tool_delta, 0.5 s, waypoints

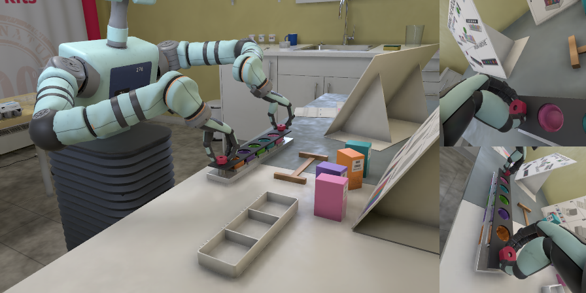R -13 327 838, 1 100 0, 92 0 38, 21, tips 13 24 104, 20 57 105, 5 58 105. L 172 327 1088, 1 100 0, -98 1 -20, 21, tips 13 -24 104, 20 -57 105, 5 -58 104. Base. Camera 384, -2 33 94, 100 5 0

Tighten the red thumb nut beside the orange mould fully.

R500501505501501532485t502522492i498489497m500488496 L500499505500500500485t502475490i498514496m500513495 B500500500
